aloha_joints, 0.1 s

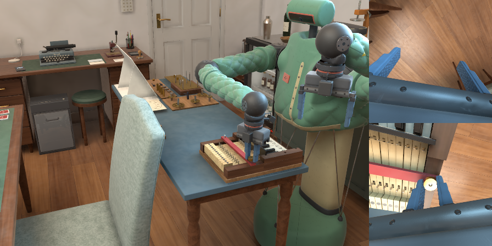R joints 92 -16 -87 74 -90 92 -116, 627 448 900, 0 0 -100, -43 90 0, 23. L joints 148 82 -121 91 97 -116 49, 597 752 1165, 0 0 -100, -64 77 0, 110. Torso joints 527. Camera 1269 1499 1557, -31 -86 -39, -94 35 -2
[2.588, 1.437, -2.112, 1.596, 1.698, -2.025, 0.848, 1.00, 1.598, -0.279, -1.523, 1.287, -1.564, 1.612, -2.020, 0.21, 0.527]

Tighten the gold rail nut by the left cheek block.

[2.588, 1.437, -2.112, 1.595, 1.699, -2.025, 0.848, 1.00, 1.601, -0.279, -1.527, 1.285, -1.558, 1.609, -1.577, 0.00, 0.527]
